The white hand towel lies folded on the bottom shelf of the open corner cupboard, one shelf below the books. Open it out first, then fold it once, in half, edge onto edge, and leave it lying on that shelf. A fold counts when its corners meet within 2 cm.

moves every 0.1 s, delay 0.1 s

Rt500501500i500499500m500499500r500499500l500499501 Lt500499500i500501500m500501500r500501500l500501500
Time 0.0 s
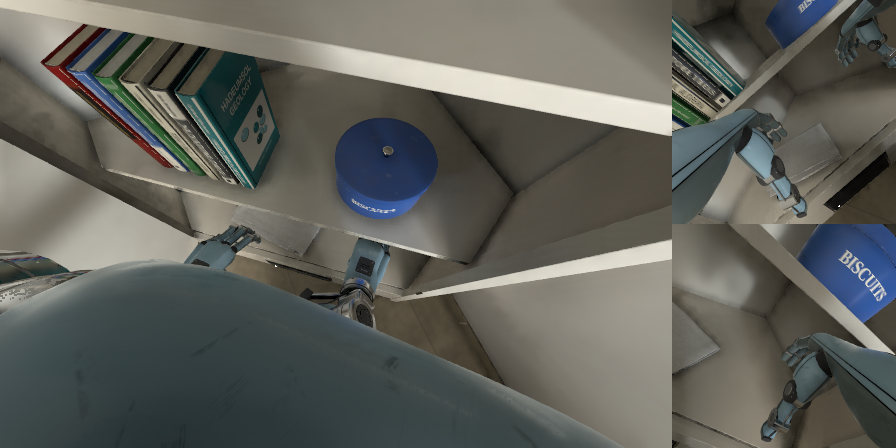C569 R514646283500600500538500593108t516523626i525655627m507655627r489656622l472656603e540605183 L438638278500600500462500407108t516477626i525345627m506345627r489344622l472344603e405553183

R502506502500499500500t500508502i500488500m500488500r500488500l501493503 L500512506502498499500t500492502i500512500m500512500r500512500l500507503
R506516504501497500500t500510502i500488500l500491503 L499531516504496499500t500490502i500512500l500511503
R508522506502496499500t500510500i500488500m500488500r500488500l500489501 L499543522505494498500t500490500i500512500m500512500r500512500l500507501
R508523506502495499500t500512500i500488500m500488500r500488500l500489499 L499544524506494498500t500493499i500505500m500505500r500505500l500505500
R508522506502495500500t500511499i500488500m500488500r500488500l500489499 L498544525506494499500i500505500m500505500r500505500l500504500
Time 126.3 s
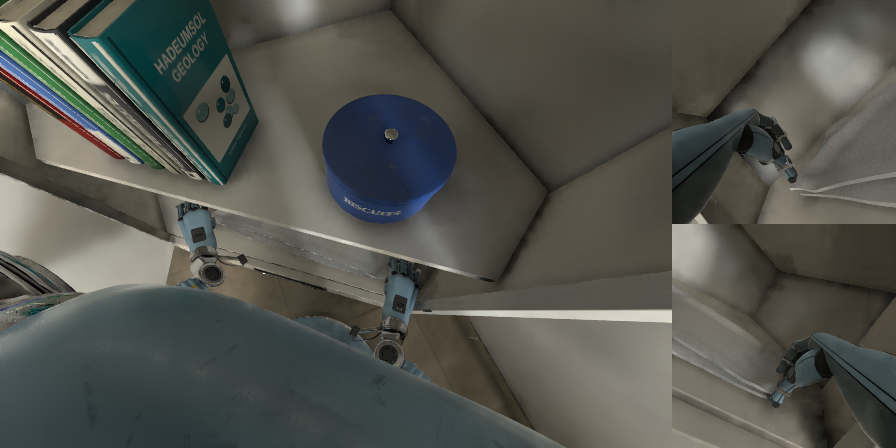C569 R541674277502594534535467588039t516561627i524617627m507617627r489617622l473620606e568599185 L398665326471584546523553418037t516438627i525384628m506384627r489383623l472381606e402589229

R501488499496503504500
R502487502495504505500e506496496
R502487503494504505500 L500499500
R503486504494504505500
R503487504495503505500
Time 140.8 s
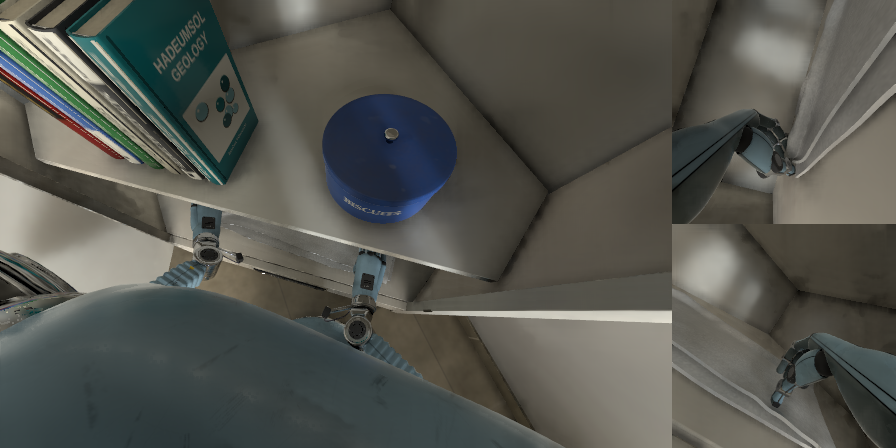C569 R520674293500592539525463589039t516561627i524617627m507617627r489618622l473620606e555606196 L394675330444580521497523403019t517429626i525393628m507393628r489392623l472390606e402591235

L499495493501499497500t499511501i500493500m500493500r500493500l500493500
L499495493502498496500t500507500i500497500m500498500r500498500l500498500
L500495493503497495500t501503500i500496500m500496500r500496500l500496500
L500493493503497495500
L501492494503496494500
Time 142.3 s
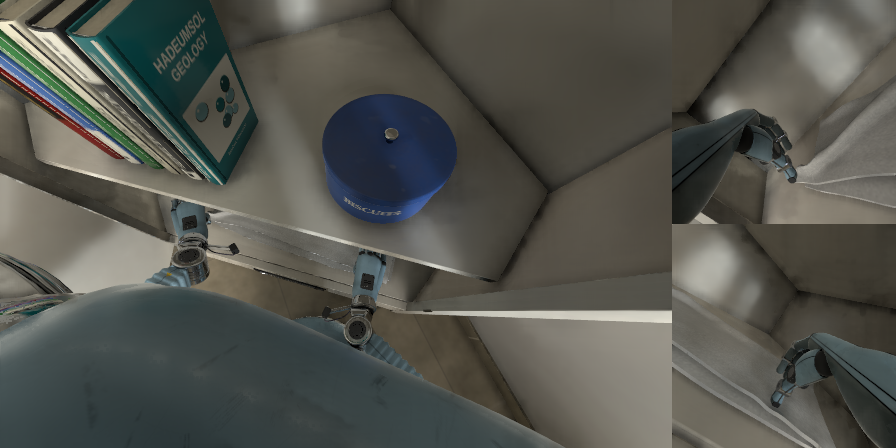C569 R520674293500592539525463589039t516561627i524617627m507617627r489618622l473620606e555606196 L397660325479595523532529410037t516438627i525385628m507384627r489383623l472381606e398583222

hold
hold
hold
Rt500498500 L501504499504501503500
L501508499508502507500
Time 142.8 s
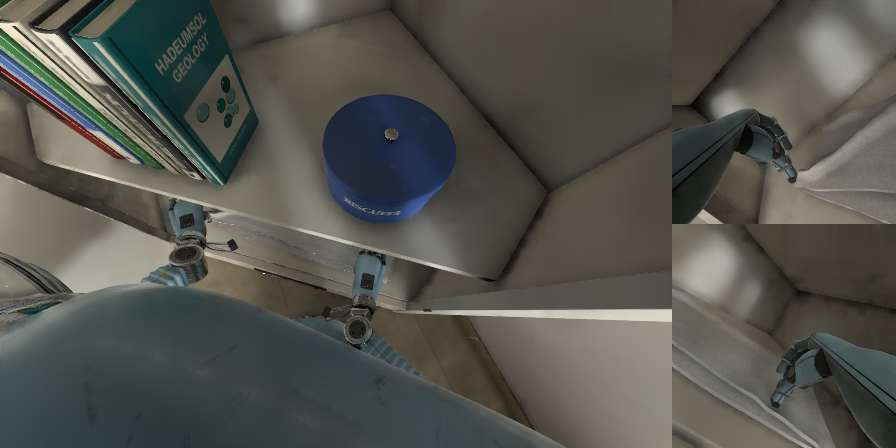C569 R519674291501592539525463589040t516560627i524617627m507617627r489618622l473620606e554606194 L397659324482595524534529410037t516438627i525385628m507384627r489383623l472381606e397583221

L501510498509502508500
L501510498509502508500
L502510498509502508500
Rt500499500 L502509498508502507500
L501505499505502504500
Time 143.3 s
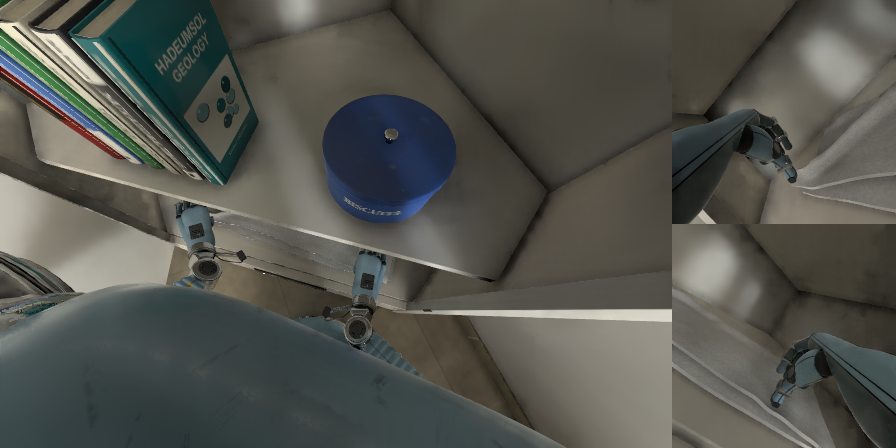C569 R519674291501592538525463589040t516560627i524617627m507617627r489618622l473620606e554606194 L397664324469586541524549416037t516438627i525384628m507384627r489383623l472381606e405591223

hold
hold
hold
L494503500498499502500t500508501i500492500m500492500r500492500l500492500
L488506500496498504500
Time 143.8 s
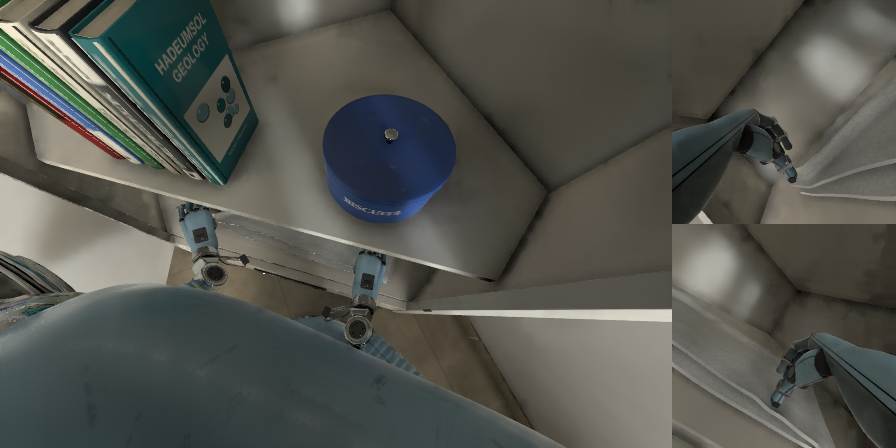C569 R519674291501592539525463589040t516561627i524617627m507617627r489618622l473620606e554606194 L397665324468584544522552417037t516438627i525384628m507384627r489383623l472381606e405592224

L487507501496498505500
L488508501496499505500t500502500
L490508503496499504500i500499500
L491508504496499503500
L494507506497499503500
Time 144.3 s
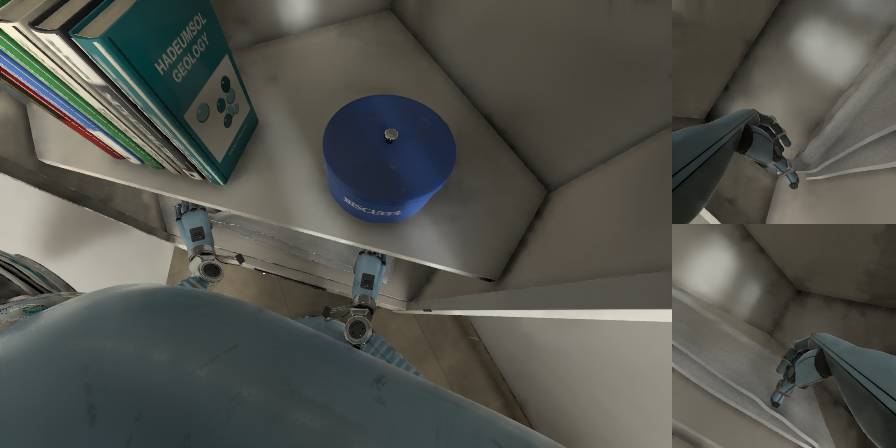C569 R519674291501592538525463589039t516561627i524617627m507617627r489618622l473620606e554606194 L390670325459584537520548414053t516446628i525376628m507376627r489376623l472373606e406593228

Rt501499500 L497506508498499503500
L499505509498499502500
L501503510
Rt500499500 L503501510498500501500
L505500511497501502500
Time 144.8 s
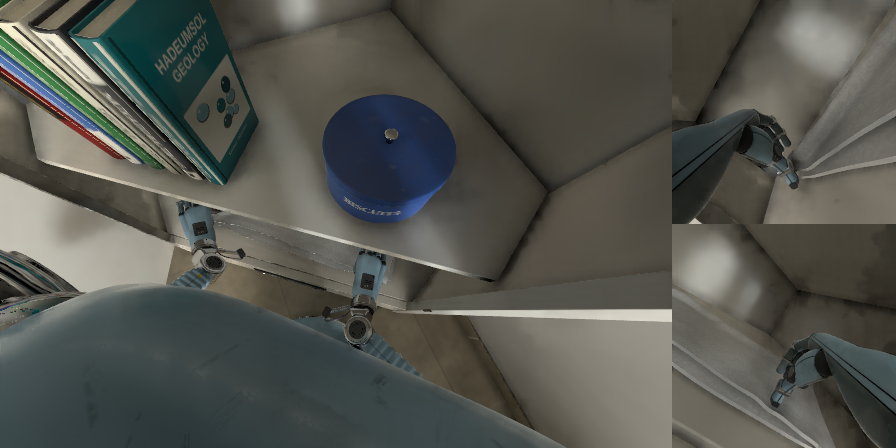C569 R519674291501592538525463589039t517561627i524617627m507617627r489618622l473620606e554606194 L389672329456583533519545413053t516446628i525376628m507376627r489376623l472373606e408595233

L506499510495503504500
L505499509493504505500
L505499508491505506500
L505498507491506506500
L503498504494504504500
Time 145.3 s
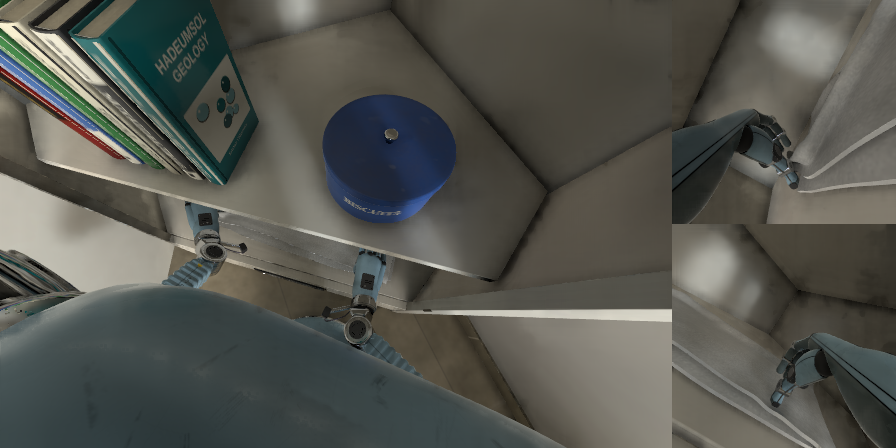C569 R519674291501592538525463589039t516561627i524617627m507617627r489618622l473620606e554606194 L391672334451583527511537408053t516446628i525376628m507376627r489376623l472373606e407595234

hold
L501500500
hold
hold
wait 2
Rt500500499 L499498493502498499500
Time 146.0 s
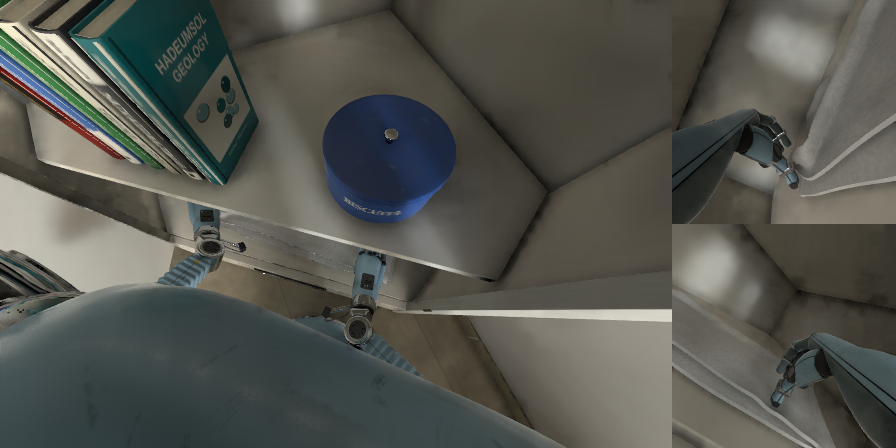C569 R519674291501592538525463589039t516561627i524617627m507617627r489618622l473620606e554606194 L392672335449582524506532405053t516446628i525376628m507376627r489376623l472373606e406594234

L498496486503496498500
L498494484503495496500
Rt499497500 L498494486504494494500r500503500l500503500
Rt499496500 L498493489504492491500t500498500i500502500m500501500r500506500l500506500
Rt499495500 L498492493504490489500t500501500i499500500m500500499r500500499l501500500
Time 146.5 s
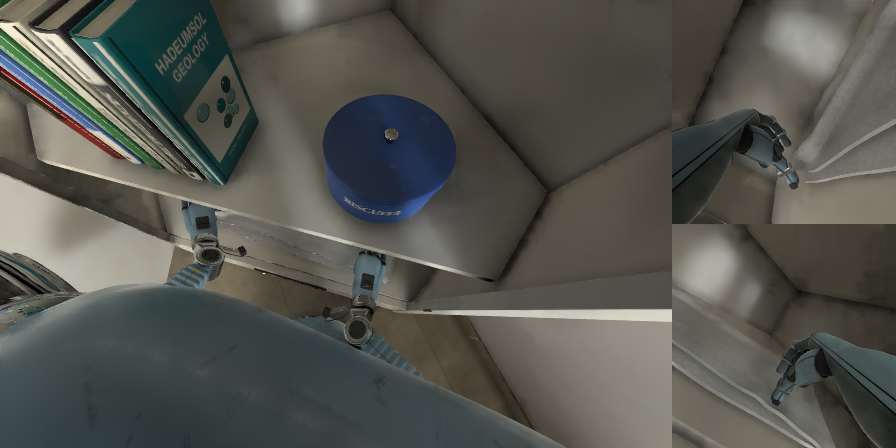C569 R519674291500592539525463589037t516563627i524617627m507617627r489618622l473620606e554606194 L391669328455586524520536409052t516445628i525377628m507377627r489379623l472376606e407594227

L499492495504489487500t500497500i500502500m500501500r500498500
L498492497503489486500t500499500i500500499r500497500l500497500
L498493498503488486500i501500500
L499494498504488486500t500501500i500501500r500501500l500501500
Rt499496500 L499495499504488487500t500499500i500502500m500501500
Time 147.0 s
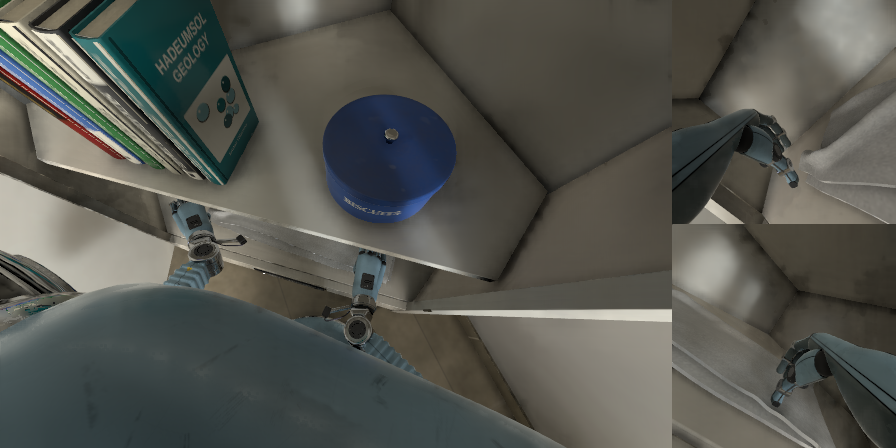C569 R519674291501592539525463589039t516562627i524617627m507617627r489618622l473620606e554606194 L392666326474594522548533419050t516444628i525377627m507377627r489377623l472374606e411594222

L498496499504487487500t500501500i499500500m500501500
L499498500504487487500t500498500i500502500m500501500
Rt500497500 L498499500504487488500t500499500i500499500
L498501500504486488500
Rt500498500 L498501500504486488500i500499500
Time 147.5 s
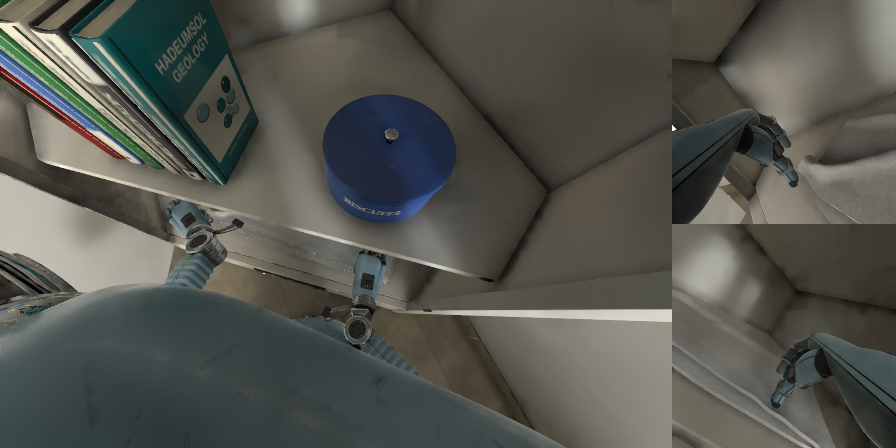C569 R519674291501592539525463589040t516560627i524617627m507617627r489618622l473620606e554606194 L391665326492597525574522437048t516443628i525378627m507378627r489378623l473375606e416597222

L498501500504487488500e505505505
L499501501503487488500
L498501501503487488500
Rt500499500 L498501500504488489500
L499500500502492494500
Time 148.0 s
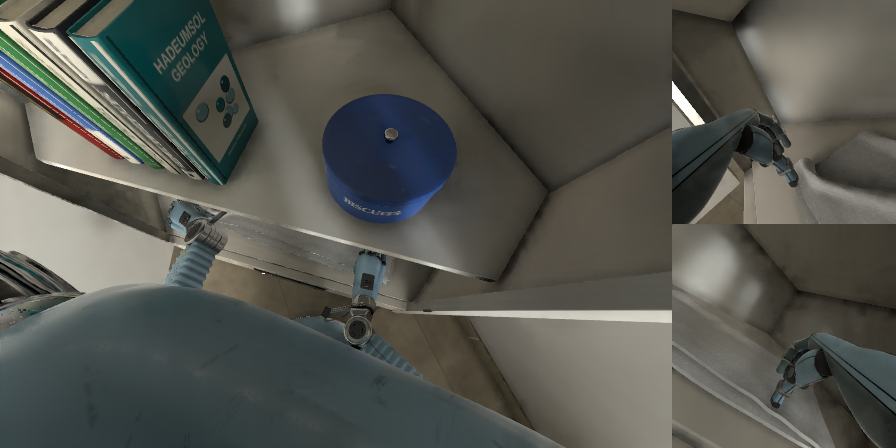C569 R520674293500592539525463589040t516560627i524617627m507617627r489618622l473620606e555606196 L391666328507595531591507459048t516443628i525378627m507378627r489378623l473375606e420600226

L500500500500497498500
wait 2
Rt501499500
hold
L500501500
Rt500499500 L501505500
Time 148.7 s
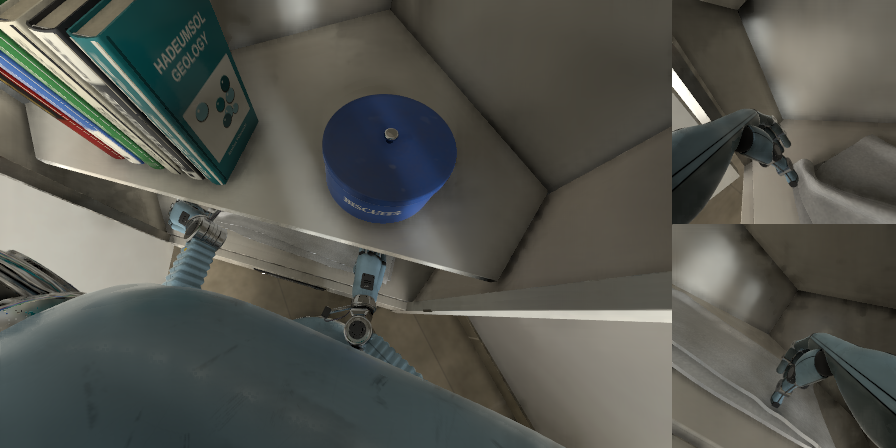C569 R520674293500592538525463589040t516561627i524617627m507617627r489618622l473620606e556606196 L391666328508595531592505461048t516443628i525378627m507378627r489378623l473375606e421600227

L502510501
L502512501
L502512501
Rt500500499 L502512500500501500500
L502511501
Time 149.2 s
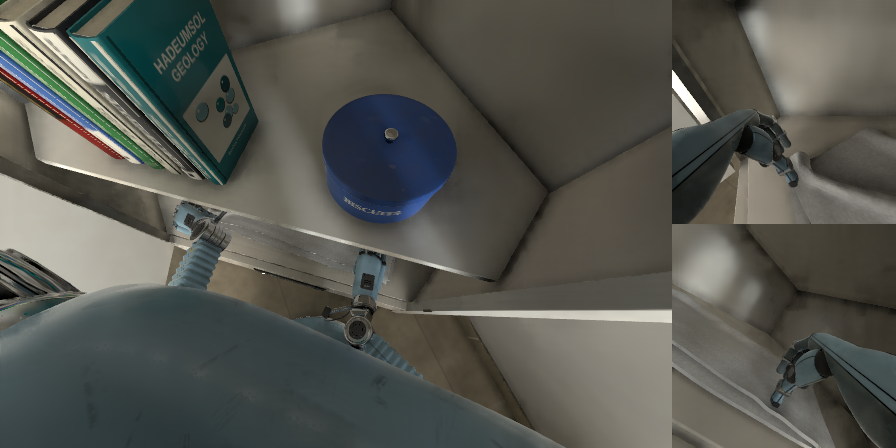C569 R520674293500592538525463589039t516561627i524617627m507617627r489618622l473620606e556606196 L392671328508595531592505461048t516443628i525378627m507378627r489378623l473375606e423602229

Rt500499500 L501506501
L500502500
hold
Rt499497500 Lt500497499i500505500m500505500r500505500l500505500
hold
